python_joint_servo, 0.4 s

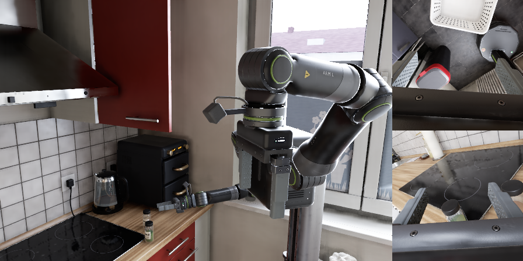R joints -24 24 111 -42 -3 -99, 450 -368 1061, 100 -1 -9, -3 -96 -27, 84. L joints -7 137 71 137 -98 -15, 395 564 1510, 0 0 -100, 0 -100 0, 110. Torso joints 916. Camera 617 997 1713, -24 -95 -19, -97 25 0
right.servo_j([-0.414, 0.424, 1.935, -0.726, -0.056, -1.726])
right.gripper.move(0.084)
left.servo_j([-0.119, 2.385, 1.234, 2.386, -1.702, -0.260])
left.gripper.move(0.110)
torso.move(0.916)

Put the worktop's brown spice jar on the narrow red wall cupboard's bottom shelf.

right.servo_j([-0.376, 0.391, 1.808, -0.815, -0.323, -1.849])
left.servo_j([-0.120, 2.386, 1.233, 2.387, -1.702, -0.261])
